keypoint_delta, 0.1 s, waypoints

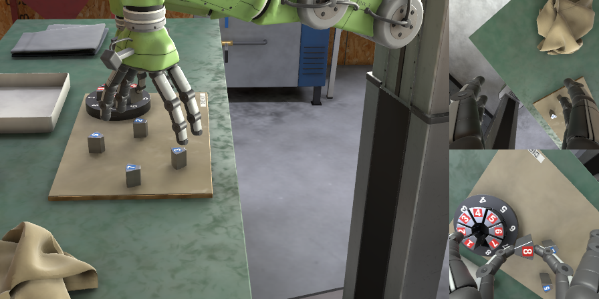R -211 626 1532, 8 99 8, 70 0 -71, 126, tips 18 -98 131, 18 104 128, -18 23 147, -18 -23 147. L -112 438 922, 0 100 0, -84 0 54, 126, tips 18 74 147, 18 -74 147, -18 -74 147, -18 74 147. Base. Camera 739, 0 47 88, 100 -1 0

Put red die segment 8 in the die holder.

R477499519559500523451500456t500500500i500500500m500482494r500518494 L500500499501501502500501501 B500500500
